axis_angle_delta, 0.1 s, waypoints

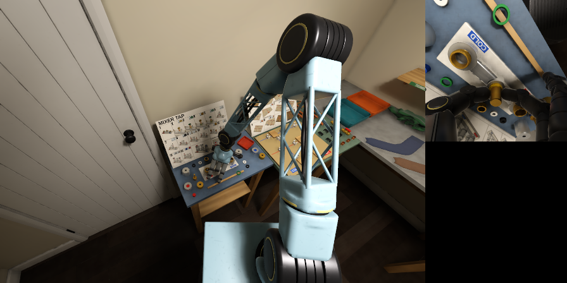R 553 174 43, 3 15 -99, -96 29 1, 17, tips 0 -22 158, 30 96 176, 0 18 161, -30 95 176. Base. Camera 16 205 906, 64 1 -77, 1 -100 0

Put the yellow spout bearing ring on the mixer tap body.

position: 0.1 0.0 0.0; rotation: 0.26 0.02 -0.97 0.4; gripper: 1.9; thumb: 0.0 -0.2 0.0; index: 0.0 0.0 0.0; middle: 0.0 0.1 0.0; ring: 0.0 0.0 0.0
